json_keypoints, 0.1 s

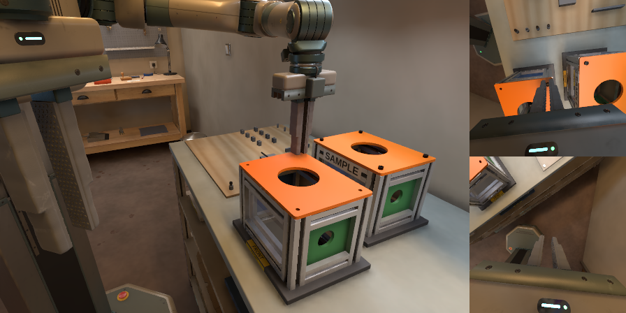R 466 -281 273, 0 0 -100, 0 -100 0, 20. L 624 167 185, -1 0 -100, 73 68 -1, 9. Base. Camera 671 -416 422, -30 86 -41, 95 32 -3
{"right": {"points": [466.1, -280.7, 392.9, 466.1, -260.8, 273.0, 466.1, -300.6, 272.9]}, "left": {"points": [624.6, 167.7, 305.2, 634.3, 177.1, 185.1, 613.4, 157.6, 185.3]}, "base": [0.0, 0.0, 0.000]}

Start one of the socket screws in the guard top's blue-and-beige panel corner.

{"right": {"points": [466.3, -280.8, 392.8, 466.3, -260.9, 272.8, 466.3, -300.7, 272.8]}, "left": {"points": [623.9, 168.0, 305.3, 631.3, 189.3, 185.4, 617.2, 148.0, 185.1]}, "base": [0.1, -0.1, 0.000]}
